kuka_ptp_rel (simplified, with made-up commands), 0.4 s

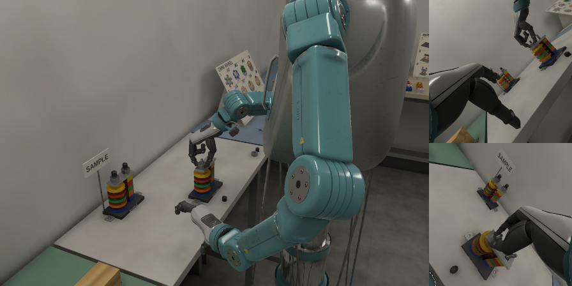R joints 6 10 -49 103 -14 -70 41, 350 -21 125, 0 0 -100, 98 21 0, 9, tips 15 30 124, 16 64 125, 7 45 63. L joints -20 48 -40 86 35 37 -5, 274 250 82, 55 -33 -77, -66 40 -64, 96, tips 15 12 123, 21 -106 124, 4 -106 125. Torso joints 503. Base. Camera -36 970 710, 30 -85 -44, -94 -33 0

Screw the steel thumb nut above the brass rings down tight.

R: PTP_REL {A1 -0.32, A2 -0.48, A3 0.13, A4 -0.09, A5 -0.93, A6 -0.36, A7 0.80}
R: GRIP(0.0)
